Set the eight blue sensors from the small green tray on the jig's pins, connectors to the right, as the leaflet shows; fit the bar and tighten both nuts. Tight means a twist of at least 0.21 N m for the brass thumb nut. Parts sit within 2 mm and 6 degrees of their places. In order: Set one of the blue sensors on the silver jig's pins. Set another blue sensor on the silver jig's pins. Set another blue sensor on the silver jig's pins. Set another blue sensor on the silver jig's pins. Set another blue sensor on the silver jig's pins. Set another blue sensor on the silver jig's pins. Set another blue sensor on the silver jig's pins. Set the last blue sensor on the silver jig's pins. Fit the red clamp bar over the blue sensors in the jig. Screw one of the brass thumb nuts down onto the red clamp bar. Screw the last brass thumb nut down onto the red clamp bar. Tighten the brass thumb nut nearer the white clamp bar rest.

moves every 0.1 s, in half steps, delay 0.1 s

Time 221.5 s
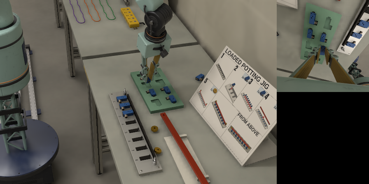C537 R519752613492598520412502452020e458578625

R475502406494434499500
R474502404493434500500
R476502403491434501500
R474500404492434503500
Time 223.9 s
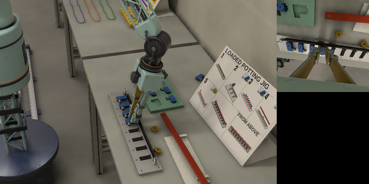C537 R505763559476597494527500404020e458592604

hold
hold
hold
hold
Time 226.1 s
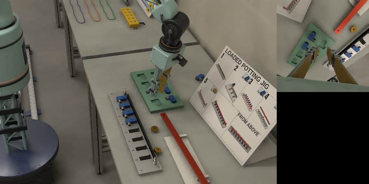C537 R531754594486598513429499430039e465590619

R547504562508556502500
R540504553508546502500
R528512534507530500500
R514518517504518499500
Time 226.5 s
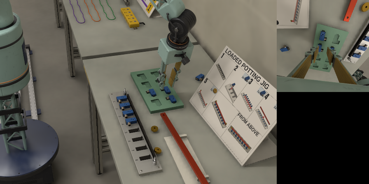C537 R541755608490597521407499463039e468593623

R506518508
R502512503
hold
hold
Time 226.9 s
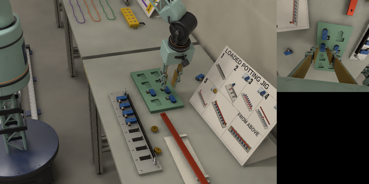C537 R543758610492597523404499471039e470596623

hold
hold
hold
R500506500
R500512500
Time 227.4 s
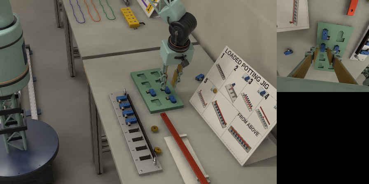C537 R543758610492597524404500471039e470596623

R500524500
R500532500
R500528500
R500518500501500497500
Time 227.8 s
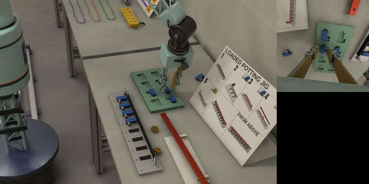C537 R543763610492597524404499471039e472600622

R500506500
hold
hold
R500500500500500500470
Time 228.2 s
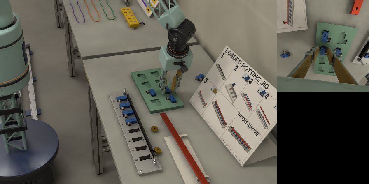C537 R543765610493597524404501471039e472600622

hold
hold
hold
hold
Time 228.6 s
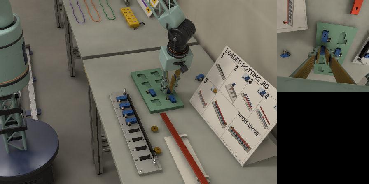C537 R543765610493597524404501471021e472600622

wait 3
R500498500
R500492500
R499474498
R497458495500496500500
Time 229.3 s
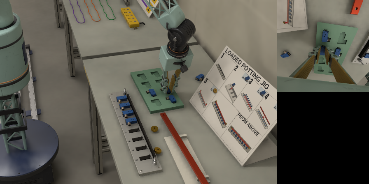C537 R543764610493597524404501471020e471599622

R490446482499488498500
R483448468497478499500
R473464449496466498500
R464482432496454498500
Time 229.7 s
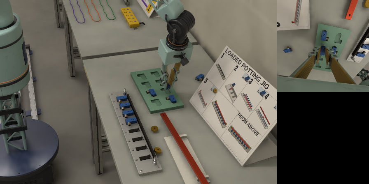C537 R541753605493597521409502460020e466591621

R456496421494446499500
R454500418493442500500
R453502416493442500500
R455500415493440500500
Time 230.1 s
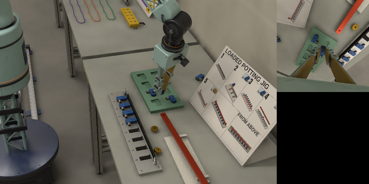C537 R533752591489598516428503431020e463590616

R454500413494440502500
R453502416495442503500
R452502414493440504500
R455502415494440506500
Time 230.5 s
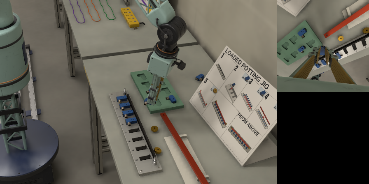C537 R523752572484598508464502407020e459590609

R456500416496442508500
R457504418496444508500
R461512432497452507500
R470520445497462507500
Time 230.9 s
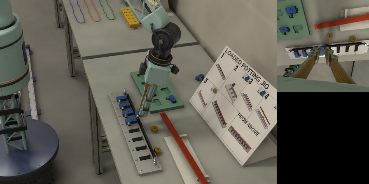C537 R512752553479598498511501401020e455591601

R482532466496476505500
R492536481497488502500
R497528492497494502500
R499514498
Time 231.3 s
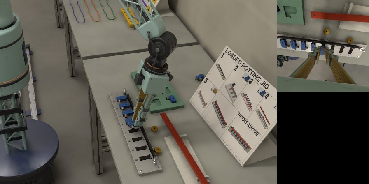C537 R508758546477597494526501404020e457596598

R501504502
hold
hold
R500500500
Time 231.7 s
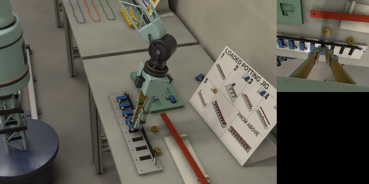C537 R508760546476597493527500404020e457596599

hold
R500504500
R498510501
R498516501
R500516500
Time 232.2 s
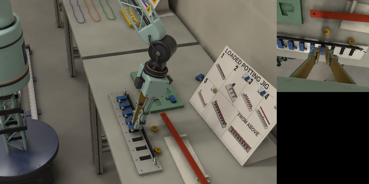C537 R508762546476597494527500404020e458597598

R500512500
R500510500500502500514
R500506500500502500506
hold
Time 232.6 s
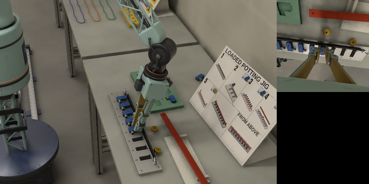C537 R508763546476597494526500403020e458599598

hold
hold
hold
R500496500
R501490502
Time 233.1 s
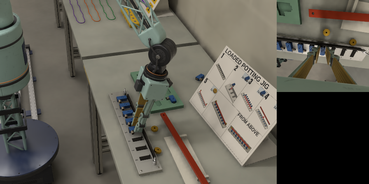C537 R508764546476597494526500403027e458599598

R501476504499502498500
R503464508499506498500
R507460522501516497500
R512468540499530496512
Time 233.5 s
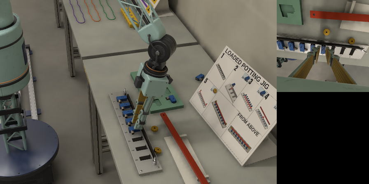C537 R508759547477597494524499403027e457595599

R520482561499546496500
R524490575501556494500
R526498581503562493500
R525500584503564493500
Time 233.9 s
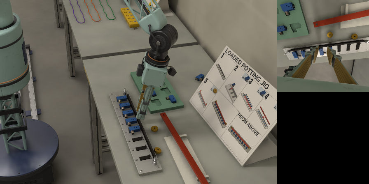C537 R513754561480598500488498401039e457589606

R528500588504566495500
R528500588506566498500
R526500586507566500500
R529500586507566500500
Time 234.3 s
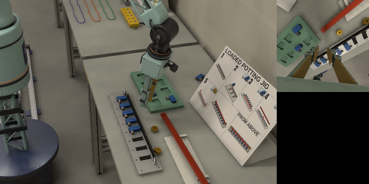C537 R518754577485598508448499415039e458587611

R528500585508564502500
R524500583510562501500
R522502572510554501500
R517504558509544503500
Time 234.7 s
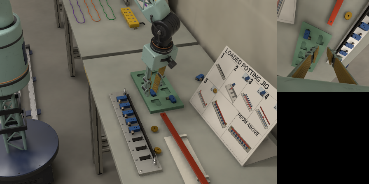C537 R524754595490598517414500448039e460585617

R512512540508530502500
R508520523506518501500
R504516509
R501512502
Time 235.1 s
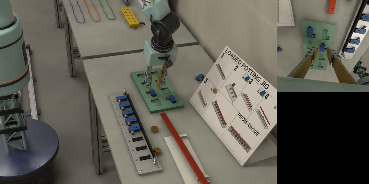C537 R526756605493597522404500470039e462586619

hold
hold
hold
hold
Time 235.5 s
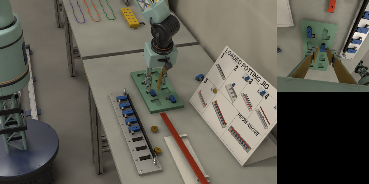C537 R526758605493597524404500471039e462587618

hold
R500506500
R500512500
R501524502
R501532502
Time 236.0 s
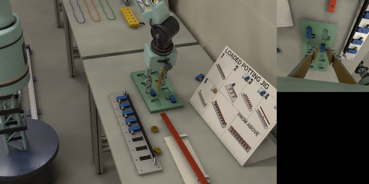C537 R526760605493597524404500471039e463588618

R500528500
R500518500
hold
R500502500
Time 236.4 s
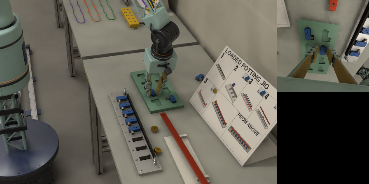C537 R527765605493597524404500471039e465592617

hold
R500500500502500499470
R500500500
R500500500500500500500
